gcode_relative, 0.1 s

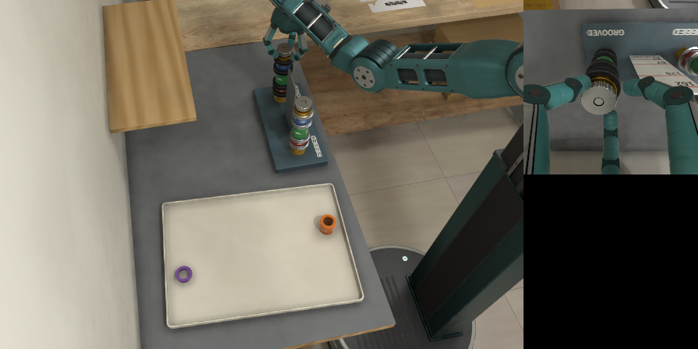R 374 -496 221, 0 -1 -100, 49 87 0, 44, tips 0 -35 153, 22 13 150, -26 15 153. Base. Camera 645 485 1124, -12 -55 -83, -98 19 2

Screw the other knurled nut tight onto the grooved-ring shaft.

G91 G1 X1.7 Y-5.0 Z0.0 A0.2 B0.1 C5.0 S42.1
M100 (thumb) 0.0 1.8 -0.4
M100 (index) 1.1 0.1 0.0
